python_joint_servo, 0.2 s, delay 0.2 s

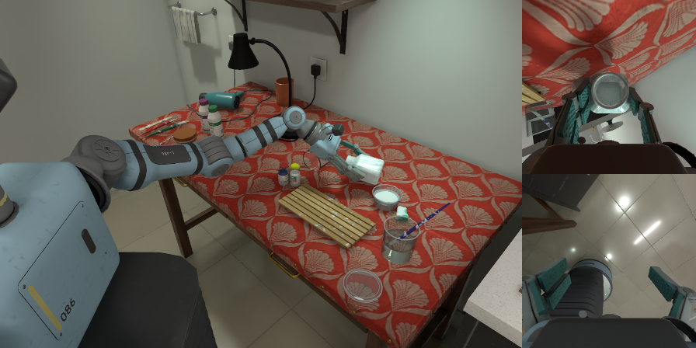R joints 70 0 45 0 -115 0, 553 -212 67, 0 0 -100, 0 -100 0, 120. L joints 46 46 50 66 -61 112, 594 516 74, 80 -14 -58, 39 86 33, 57. Torso joints 189. Camera 417 -304 651, -10 80 -59, 99 7 -7
right.servo_j([1.215, 0.000, 0.792, 0.000, -2.009, 0.000])
right.gripper.move(0.120)
left.servo_j([0.803, 0.797, 0.865, 1.154, -1.064, 1.956])
left.gripper.move(0.057)
torso.move(0.189)

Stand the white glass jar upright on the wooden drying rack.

right.servo_j([1.214, 0.000, 0.796, 0.000, -2.010, 0.000])
left.servo_j([0.775, 0.830, 0.966, 1.135, -1.163, 1.614])
left.gripper.move(0.045)
